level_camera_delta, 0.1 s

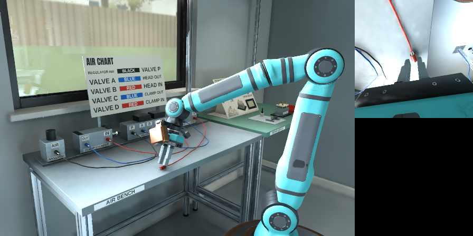R -52 451 1032, -26 91 -31, 77 -1 -64, 19. Camera 483, 0 25 97, 100 -1 0

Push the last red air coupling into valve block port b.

R500514500501501500500
